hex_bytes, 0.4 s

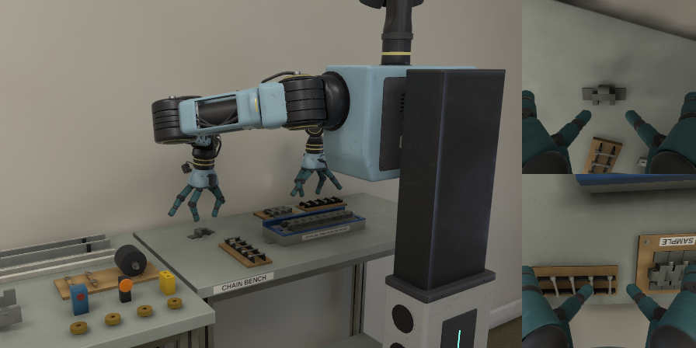R 174 416 1598, 0 100 0, -87 0 -50, 112, tips 19 -92 115, 19 92 115, -19 32 132, -19 -30 131. L -166 421 1382, -6 100 5, 71 1 71, 112, tips 19 92 115, 19 -91 115, -19 -32 131, -19 31 131. Base. Camera 483, 0 22 98, 100 -1 0

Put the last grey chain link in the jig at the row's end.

8008008008008008000008008008008008008008008008008008008008447BB8AF7F97F8800000800800800800800800800800800800800800800800800
